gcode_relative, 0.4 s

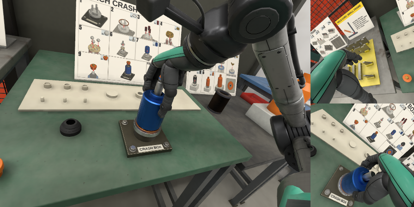R 436 -272 109, 0 -1 -100, 95 -31 0, 53, tips 13 12 124, 24 80 125, 6 79 125, -10 43 56, -22 42 51. L 468 83 285, 0 0 -100, -100 0 0, 96, tips 15 12 123, 21 -106 124, 4 -106 125, -13 -107 122, -28 -104 102. Base. Head -42 14. Camera 253 -62 269, 56 -65 -51, -61 -74 27

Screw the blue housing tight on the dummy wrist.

T1 G91 G1 X-0.1 Y0.5 Z0.0 A0.2 B0.0 C-1.3 S38.1
T1 M100 (thumb) 1.6 -0.1 -1.0
